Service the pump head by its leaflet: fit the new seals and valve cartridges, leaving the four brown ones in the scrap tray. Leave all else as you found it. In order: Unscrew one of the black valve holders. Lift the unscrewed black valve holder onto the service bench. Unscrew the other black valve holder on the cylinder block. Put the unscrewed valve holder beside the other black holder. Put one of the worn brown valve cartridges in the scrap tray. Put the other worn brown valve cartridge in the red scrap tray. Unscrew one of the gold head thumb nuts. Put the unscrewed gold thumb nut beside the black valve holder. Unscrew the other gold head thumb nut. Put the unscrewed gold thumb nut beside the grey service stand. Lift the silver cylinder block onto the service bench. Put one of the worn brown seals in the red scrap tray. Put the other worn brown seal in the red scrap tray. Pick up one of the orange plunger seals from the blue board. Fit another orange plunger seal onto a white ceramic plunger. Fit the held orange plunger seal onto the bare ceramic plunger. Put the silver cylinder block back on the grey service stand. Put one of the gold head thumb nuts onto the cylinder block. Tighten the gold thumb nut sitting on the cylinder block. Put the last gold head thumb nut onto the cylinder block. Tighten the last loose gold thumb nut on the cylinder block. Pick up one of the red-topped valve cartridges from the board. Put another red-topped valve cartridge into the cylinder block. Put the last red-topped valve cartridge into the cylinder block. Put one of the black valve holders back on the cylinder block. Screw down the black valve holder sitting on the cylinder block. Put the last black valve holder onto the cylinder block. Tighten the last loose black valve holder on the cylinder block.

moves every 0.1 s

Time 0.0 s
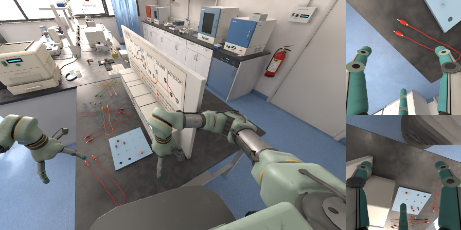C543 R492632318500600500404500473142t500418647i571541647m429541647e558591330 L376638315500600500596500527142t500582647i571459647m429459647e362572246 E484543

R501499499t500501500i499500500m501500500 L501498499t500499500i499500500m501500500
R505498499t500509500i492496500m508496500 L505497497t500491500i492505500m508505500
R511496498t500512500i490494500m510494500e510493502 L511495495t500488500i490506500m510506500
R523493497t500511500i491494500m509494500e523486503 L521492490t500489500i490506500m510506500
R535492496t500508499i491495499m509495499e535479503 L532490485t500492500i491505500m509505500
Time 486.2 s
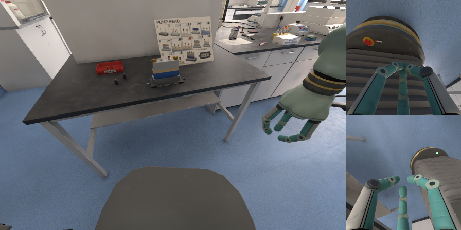C545 R576574306501600500432501427021t500482647i516510646m484509647e634536272 L432702242537593505446517582000t500507647i506497647m495497647e364594242 E503545

L490522464507529518500e511522485
L491518466505528516500e510520485
L491515468504526515500e510518485
L492512471503524513500e509515486
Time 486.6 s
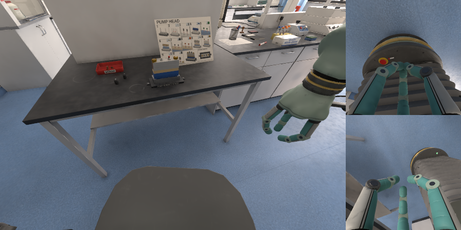C545 R576574306501600500432501427021t500482647i516510646m484509647e634536272 L429709232521598502472504596000t500507647i506497647m495497647e367600237 E503545

L494509474502522512500e509514487
L494507477502520510500e508512488
L495506480501518509500e507510489
L496504482501515507500e506508490
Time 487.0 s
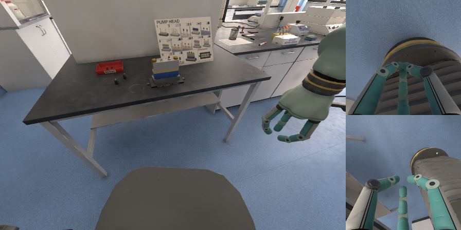C545 R576575306501600500432501427021t500482647i516510646m484509647e634536272 L426711224510599501494500600000t500507647i506497647m495497647e370604233 E503545

L497503486500513506500e505507492
L497502488500510505500
L498501492500507503500
L499500495500504502500
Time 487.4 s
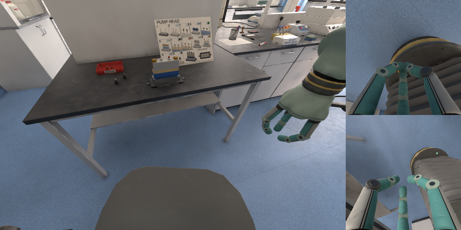C545 R576575306501600500432501427021t500482647i516510646m484509647e634536272 L425712221505600500505500600000t500507647i506497647m495497647e371606231 E503545

R500499499
hold
L500499499
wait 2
Lt500492496i488506493m510506494
Lt500508503i503497501m495498502
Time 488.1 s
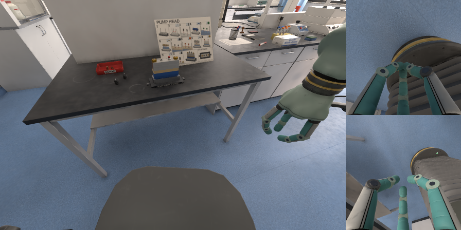C545 R576575306501600500432501427021t500482647i516510646m484509647e634536272 L425712220504600500506500600000t500507647i506497647m495497647e371606231 E503545

Lt500536507i526484507m473485507
Lt500557505i551469504m446469504
Lt500558499i554468500m447469500
Lt500537495i541476495m460477495
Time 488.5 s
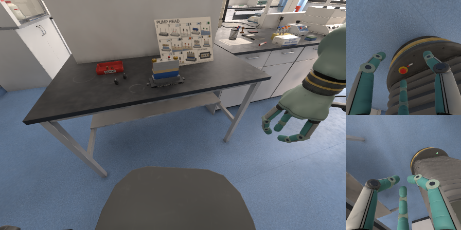C545 R576575306501600500432501427021t500482647i516510646m484509647e634536272 L425712220504600500506500600110t500565652i553469653m446469653e371606231 E503545

Lt500522494i525486493m476486493
Lt500512496i512493495
Lt500508497
Lt500505498
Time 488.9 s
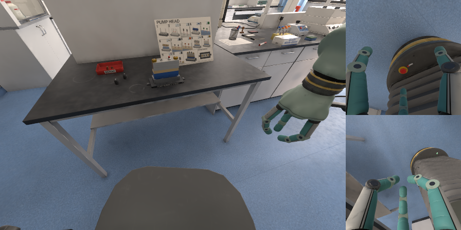C545 R576575306501600500432501427021t500482647i516510646m484509647e634536272 L425712220504600500506500600142t500581647i570460647m429459647e371606231 E503545

Lt500500499m500500499
Lt500487500i493504500m508505500
Li490506500m510506500
Lt500489500i491506500m509505500
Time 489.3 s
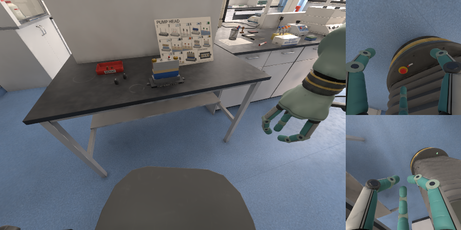C545 R576575306501600500432501427021t500482647i516510646m484509647e634536272 L425712220504600500506500600127t500570647i562464647m437464647e371606231 E503545

Lt500493499i492505499m508505499
Lt500495499i491505499m508505499
Lt500495500i491505500m509505500
Lt500495500i490506500m510505500
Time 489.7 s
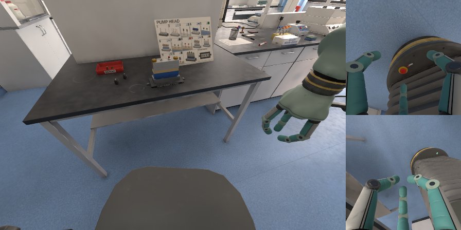C545 R576575306501600500432501427021t500482647i516510646m484509647e634536272 L425712220504600500506500600108t500564646i553470647m447470647e371606231 E503545

Lt500493500i489506500m510506500
Lt500492500i490506500m510506500
Lt500492500i490506499m510506500
Lt500492500i490506495m510506496
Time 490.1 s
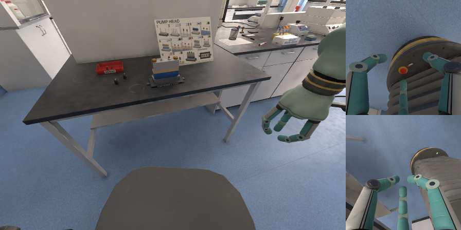C545 R576575306501600500432501427021t500482647i516510646m484509647e634536272 L425712220504600500506500600083t500555647i541477646m459476647e371606231 E503545

Lt500492500i489506491m510506492
Lt500492500i488507487m511506488
Lt500489495i490506490m510506489
Lt500488492i491505494m510505493
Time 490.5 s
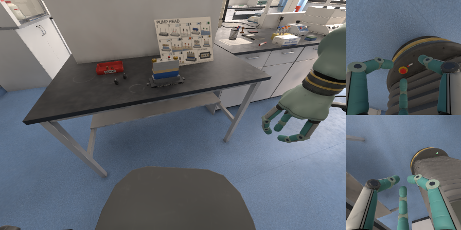C545 R576575306501600500432501427021t500482647i516510646m484509647e634536272 L425712220504600500506500600054t500543644i526485633m472484634e371606231 E503545

Lt500488489i491505498m509505497
Lt500487490i495503500m505503499
Li496502500m505503500
Lt500493497i497502500m504502500
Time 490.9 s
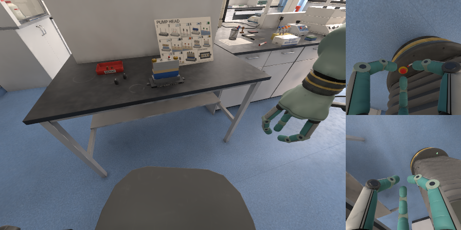C545 R576575306501600500432501427021t500482647i516510646m484509647e634536272 L425712220504600500506500600034t500528633i520489633m480488633e371606231 E503545

Lt500495499
Lt500495500
Lt500495500i499500500
Lt500497499i499501499m501501499
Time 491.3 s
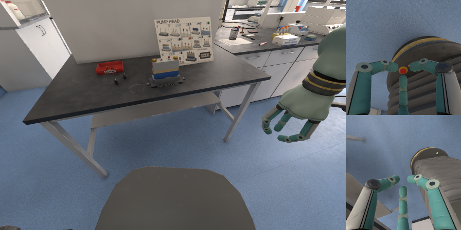C545 R576575306501600500432501427021t500482647i516510646m484509647e634536272 L425712220504600500506500600027t500523633i518490633m482489633e371606231 E503545

Lt500496498i495503497m505503497
L503503499t500499499i498501499m502501499
L508509499t500497498i495503497m505503497
L514515498t500500502i503498502m497499502
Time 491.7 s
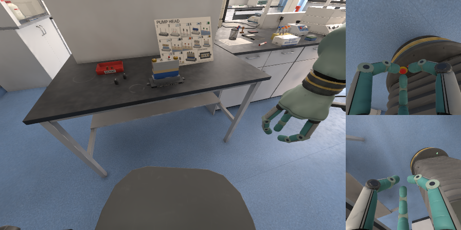C545 R576575306501600500432501427021t500482647i516510646m484509647e634536272 L427714220505600500506500600019t500520631i514492630m486492630e372607230 E503545

L518519498i503498502
L519521497t500501502
L519521498
L519521498
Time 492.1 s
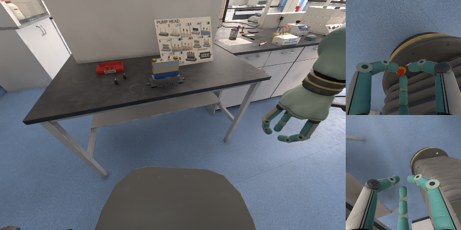C545 R576575306501600500432501427021t500482647i516510646m484509647e634536272 L432721219504600500506500600025t500520633i518490633m482490633e378614229 E503545

L519520499
L518519499
L517517499
L517516499
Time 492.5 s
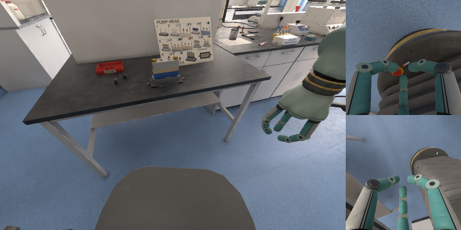C545 R576575306501600500432501427021t500482647i516510646m484509647e634536272 L438727219504600500506500600025t500520633i518490633m482490633e384620228 E503545

L517515499
L517515499
L516515498
L515515498
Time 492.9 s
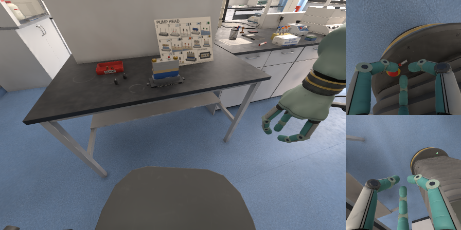C545 R576575306500600500432501427021t500482647i516510646m484509647e634536272 L444732219504600500506500600025t500520633i518490633m482490633e389625228 E503545

L515514498
L511510499
L507505499
hold
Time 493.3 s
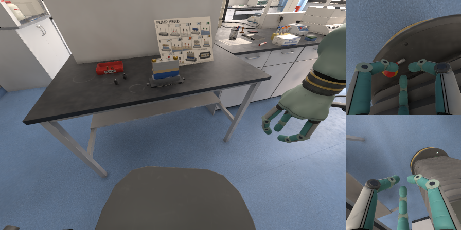C545 R576575306500600500432501427021t500482647i516510646m484509647e634536272 L447735219504600500506500600025t500520633i518490633m482490633e394629228 E503545

L501500500
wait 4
L499500500
hold
hold
hold
L498502500500498501500
L497504501500496502500
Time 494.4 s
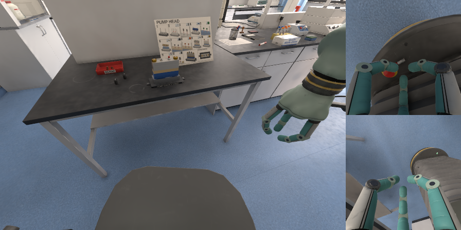C545 R576575306500600500432501427021t500482647i516510646m484509647e634536272 L447736219504600500506500600025t500520633i518490633m482490633e394629228 E503545

L497507500
L498508500
L499508500
L500508500
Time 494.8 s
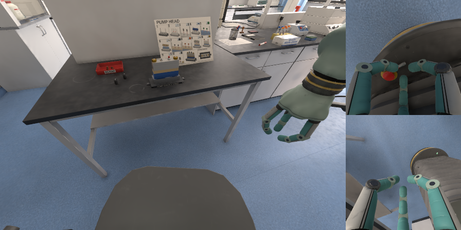C545 R576575306500600500432501427021t500482647i516510646m484509647e634536272 L446738219503600500502500600025t500520633i518490633m482490633e395630227 E503545

L500506500
L500505499
hold
hold
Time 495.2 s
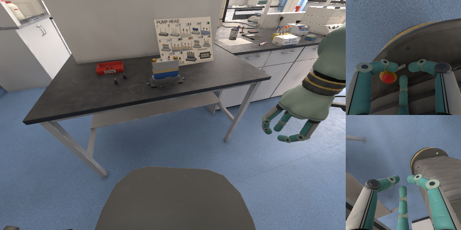C545 R576575306500600500432501427021t500482647i516510646m484509647e634536272 L446740219503600500502500600025t500520633i518490633m482490633e397631227 E503545

hold
hold
Lt500498502i498501501m502501501
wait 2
Lt500497501i498501501m502501501
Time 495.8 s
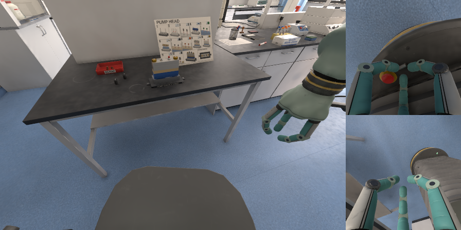C545 R576575306500600500432501427021t500482647i516510646m484509647e634536272 L446741219503600500502500600021t500519635i516491634m484491634e397631227 E503545

Lt500497500
Lt500497500m502501501
Lt500496500i498501501
Lm502501501
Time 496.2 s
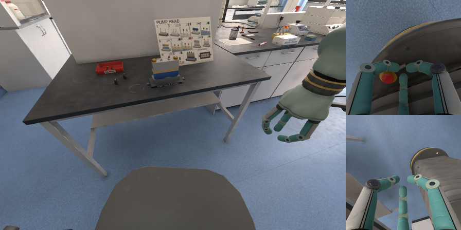C545 R576575306500600500432501427021t500482647i516510646m484509647e634536272 L446741219503600500502500600016t500514635i515492635m486492635e397631227 E503545

Lt500496500
Li498501501m502501501
hold
Lm502501500
Li498501500m502501500
hold
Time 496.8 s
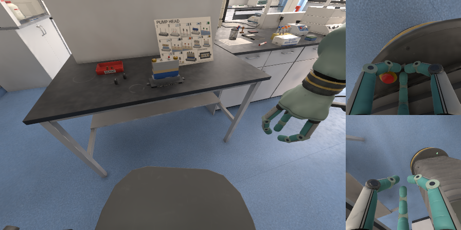C545 R576575306500600500432501427021t500482647i516510646m484509647e634536272 L446741219503600500502500600009t500511635i512493636m489494636e397631227 E503545

Lm502501500
Li498501500
Lm502501500
hold
Lm501500501
Lt500502500i504498502m497498502
hold
Lt500502500m496498502
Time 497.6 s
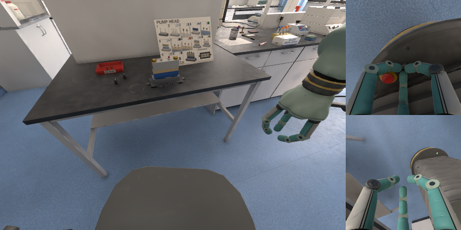C545 R576575306500600500432501427021t500482647i516510646m484509647e634536272 L446741219503600500502500600010t500512635i512493637m489494637e397631227 E503545

Lt500502500i504498502m496498502
Lt500502500i504498502m496498502
Lt500502500m496498502
Lt500502500i504498502m496498502
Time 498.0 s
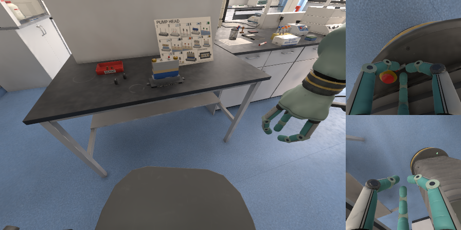C545 R576575306500600500432501427021t500482647i516510646m484509647e634536272 L446741219503600500502500600018t500515635i516491639m485491639e397631227 E503545

Lt500502500i504498502m496498502
Lt500502500i504498502m496498502
Lt500502500i504498502m496498502
Lt500502500i504497502m496497502
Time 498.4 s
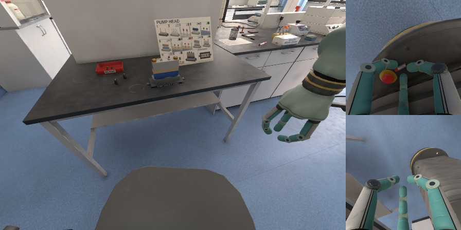C545 R576575306500600500432501427021t500482647i516510646m484509647e634536272 L446741219503600500502500600025t500517635i520489641m481489642e397631227 E503545

Lt500503501m496497502
Lt500505502i503498501m496497501
Lt500506503i503498501m496498501
Lt500506503i498501500m502501500
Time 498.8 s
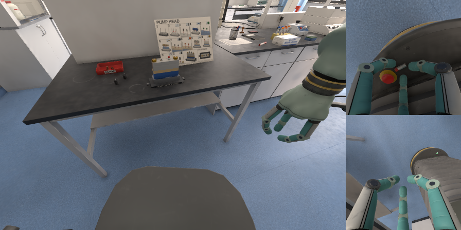C545 R576575306500600500432501427021t500482647i516510646m484509647e634536272 L446741219503600500502500600036t500522637i524486643m476486644e397631227 E503545

Lt500506503i498501501m502501501
Lt500504503i498501501m502501501
Lt500503502i498501500m502501500
Lt500503502i498501500m502501500
Lt500503502i498501500
hold
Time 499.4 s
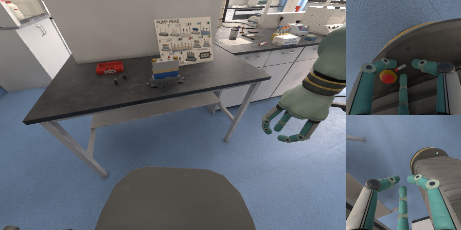C545 R576575306500600500432501427021t500482647i516510646m484509647e634536272 L446741219503600500502500600037t500531642i521488644m479488644e397631227 E503545

Lt500502502i498501501m502501501
Lt500502502
Lt500503502
Lt500503502m500500501
Lt500503502i500500501
Lt500503502m499499501
Lt500503501i501500501m499499501
Li501499501
Li498501500m502501500
Li498501500m502501500
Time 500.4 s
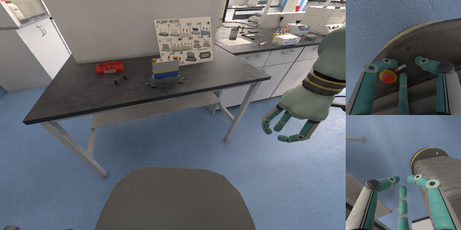C545 R576575306500600500432501427021t500482647i516510646m484509647e634536272 L446741219503600500502500600041t500537647i520488646m479488647e397631227 E503545

Li498501500
Li498501500m502501500
hold
Li498501500m502501500
Lm502501500
Li498501500
Lm502501500
Li498501500m502501500
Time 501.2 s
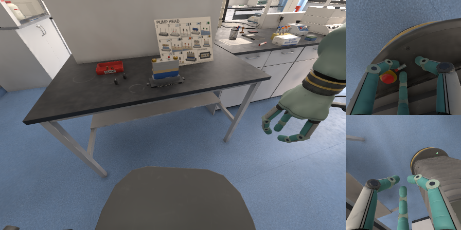C545 R576575306500600500432501427021t500482647i516510646m484509647e634536272 L446741219503600500502500600033t500538647i515491646m484490646e397631227 E503545

Li498501500
Lm502501500
Li498501500m502501500
hold
Li498501500m502501500
Lm502501500
Li498501500
Li498501500m502501500
Lm502501500
Li498501500m502501500
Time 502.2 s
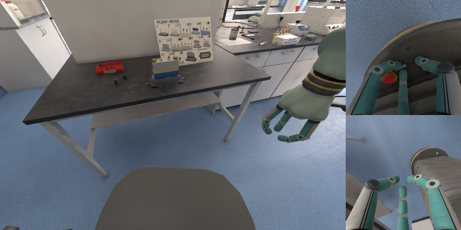C545 R576575306500600500432501427021t500482647i516510646m484509647e634536272 L446741219503600500502500600027t500538646i511493646m488493647e397631227 E503545

Li498501500m502502500
Lm502502499
Li498501500m503502499
hold
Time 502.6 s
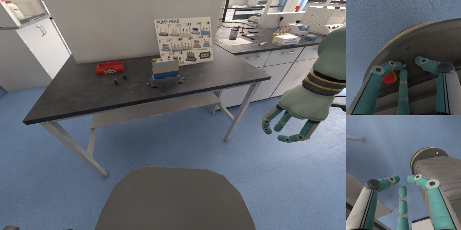C545 R576575306500600500432501427021t500482647i516510646m484509647e634536272 L446741219503600500502500600024t500538646i510494646m490494646e397631227 E503545

Li498501500
Li498502500m503501499
hold
L500499500i497502499
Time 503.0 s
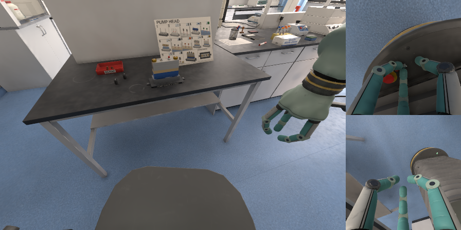C545 R576575306500600500432501427021t500482647i516510646m484509647e634536272 L446740219503600500502500600023t500538646i510495647m491495646e397631227 E503545

L500498501i496502498
L500497501m503500499
L501496501i495501498
L501494500
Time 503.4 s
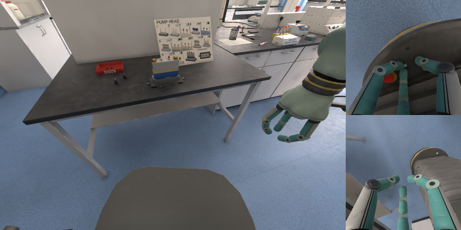C545 R576575306500600500432501427021t500482647i516510646m484509647e634536272 L446740219503600500502500600022t500538646i509496646m491495646e396631227 E503545

L500494499
L499494499
L499495499
hold
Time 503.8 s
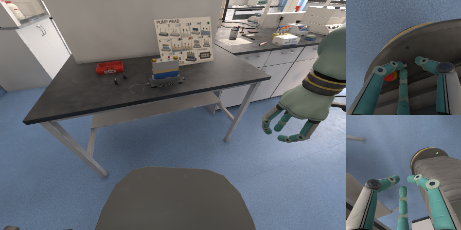C545 R576575306500600500432501427021t500482647i516510646m484509647e634536272 L446738219503600500502500600022t500538646i508496646m491495646e395630227 E503545

hold
hold
hold
L500497500
L500496500
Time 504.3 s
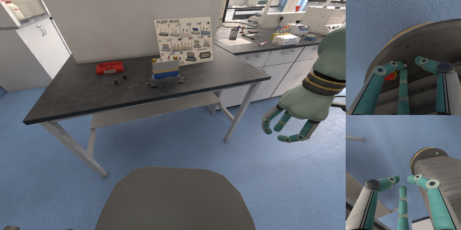C545 R576575306500600500432501427021t500482647i516510646m484509647e634536272 L446738219503600500502500600022t500538646i508496646m491495646e395630227 E503545

L499493500
L499492500
L499491500
L500490500
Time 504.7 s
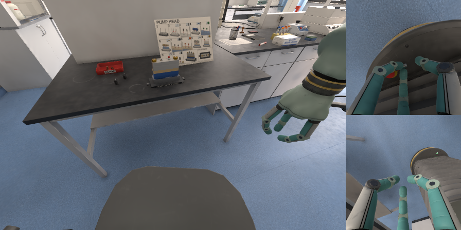C545 R576575306500600500432501427021t500482647i516510646m484509647e634536272 L446735219503600500502500600022t500538646i508496646m491495646e394629227 E503545

L500490500
L501489500
L500490499
L500490499
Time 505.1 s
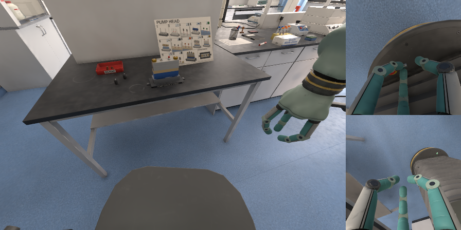C545 R576575306500600500432501427021t500482647i516510646m484509647e634536272 L446732219503600500502500600022t500538646i508496646m491495646e392627227 E503545

L499492499
L500493500
hold
hold
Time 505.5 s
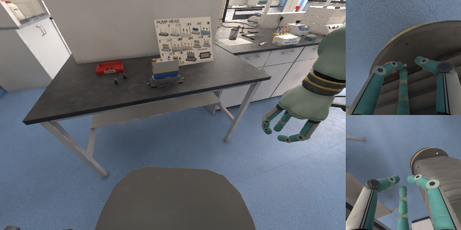C545 R576575306500600500432501427021t500482647i516510646m484509647e634536272 L446730219503600500502500600022t500538646i508496646m491495646e391627227 E503545

hold
hold
L494495500
L487491501
L479485503
